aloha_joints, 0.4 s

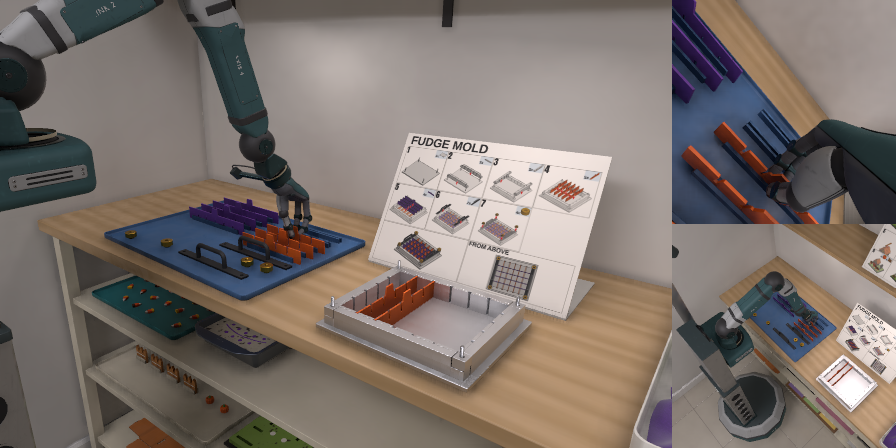R joints 13 54 109 -15 -14, 576 -109 887, -11 -13 -99, 99 -2 -10, 4, tips 15 37 124, 24 56 126, 6 56 125. Torso joints 780. Base. Camera -267 -925 1309, 73 60 -33, 63 -77 0
[0.220, 0.938, 1.906, -0.258, -0.251, 0.04, 0.015, 0.037, 0.124, 0.024, 0.056, 0.126, 0.006, 0.056, 0.125, 0.780, 0.000, 0.000, 0.000]

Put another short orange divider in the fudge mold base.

[0.220, 0.935, 1.907, -0.256, -0.251, 0.00, 0.016, 0.043, 0.123, 0.024, 0.051, 0.124, 0.006, 0.052, 0.124, 0.780, 0.000, 0.000, 0.000]
